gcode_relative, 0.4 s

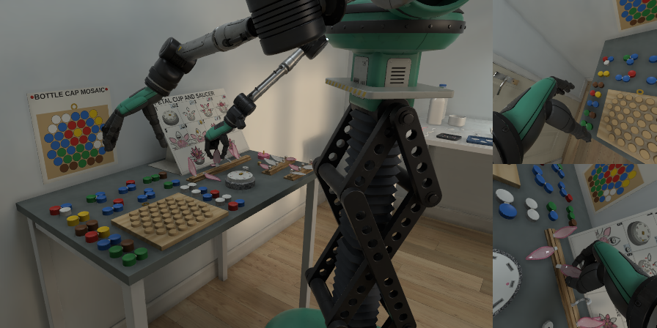R 356 -434 69, -3 -24 -97, 100 -5 -2, 13, tips 16 27 125, 15 66 125, 7 43 71, -10 40 63, -22 39 57. L 550 15 246, 0 0 -100, -100 0 0, 96, tips 15 12 123, 21 -106 124, 4 -106 125, -13 -107 122, -28 -104 102. Base. Camera 392 851 476, -11 -94 -32, -99 11 1

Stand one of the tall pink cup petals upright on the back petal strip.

T1 G91 G1 X2.3 Y-3.5 Z4.9 A-11.7 B0.3 C24.0 S0.0
